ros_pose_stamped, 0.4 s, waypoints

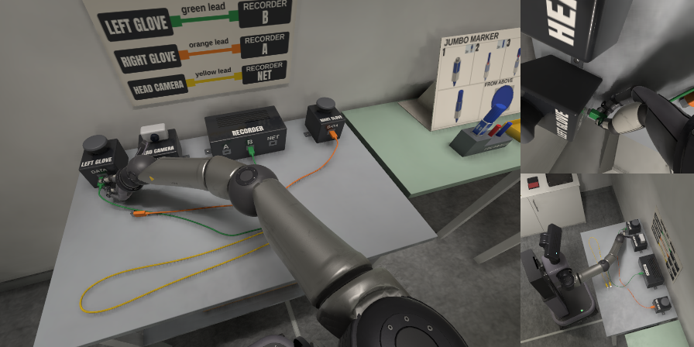R 678 171 44, 63 78 -6, -8 -1 -100, 4, tips 11 31 104, 20 46 105, 7 48 105, -8 36 47. Base. Head -26 50. Camera 119 -35 569, 58 -29 -76, -44 -90 0
pose: {position: {x: 0.6781, y: 0.1712, z: 0.0444}, orientation: {x: -0.679, y: 0.261, z: -0.213, w: 0.653}}
gripper: {position: 0.0036}
thumb: {thumb_x: 0.0109, thumb_y: 0.0309, thumb_z: 0.1041}
index: {index_x: 0.0197, index_y: 0.0464, index_z: 0.1054}
middle: {middle_x: 0.0067, middle_y: 0.0476, middle_z: 0.1051}
ring: {ring_x: -0.0083, ring_y: 0.0359, ring_z: 0.0468}
base: {forward: 0.0000, left: 0.0000, turn_left: 0.000}
head: {pan: -0.459, tilt: 0.867}

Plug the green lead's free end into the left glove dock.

pose: {position: {x: 0.6940, y: 0.1676, z: 0.0474}, orientation: {x: -0.679, y: 0.261, z: -0.211, w: 0.653}}
gripper: {position: 0.0000}
thumb: {thumb_x: 0.0161, thumb_y: 0.0540, thumb_z: 0.0935}
index: {index_x: 0.0174, index_y: 0.0336, index_z: 0.1005}
middle: {middle_x: 0.0047, middle_y: 0.0346, middle_z: 0.0991}
ring: {ring_x: -0.0083, ring_y: 0.0350, ring_z: 0.0476}
base: {forward: 0.0001, left: 0.0001, turn_left: 0.000}
